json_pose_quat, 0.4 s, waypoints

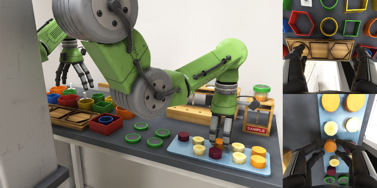R 363 -329 36, 0 0 -100, -100 0 0, 29, tips 18 -23 146, 18 22 146, -18 22 146, -18 -23 146. L 394 263 138, 0 0 -100, 0 -100 0, 126, tips 18 74 147, 18 -74 147, -18 -74 147, -18 74 147. Base. Camera -295 -391 387, 85 43 -31, 44 -90 -2
{"right": {"position": [0.363, -0.329, 0.036], "rotation": [0.001, -0.706, 0.708, 0.000], "gripper": 0.029, "thumb": [0.018, -0.023, 0.146], "index": [0.018, 0.022, 0.146], "middle": [-0.018, 0.022, 0.146], "ring": [-0.018, -0.023, 0.146]}, "left": {"position": [0.394, 0.263, 0.138], "rotation": [0.000, -1.000, 0.000, 0.001], "gripper": 0.126, "thumb": [0.018, 0.074, 0.147], "index": [0.018, -0.074, 0.147], "middle": [-0.018, -0.074, 0.147], "ring": [-0.018, 0.074, 0.147]}, "base": [0.000, 0.000, 0.000]}

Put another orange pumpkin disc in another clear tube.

{"right": {"position": [0.361, -0.328, 0.027], "rotation": [0.001, -0.706, 0.708, -0.001], "gripper": 0.030, "thumb": [0.018, -0.024, 0.146], "index": [0.018, 0.023, 0.146], "middle": [-0.018, 0.023, 0.146]}, "left": {"position": [0.394, 0.263, 0.137]}}
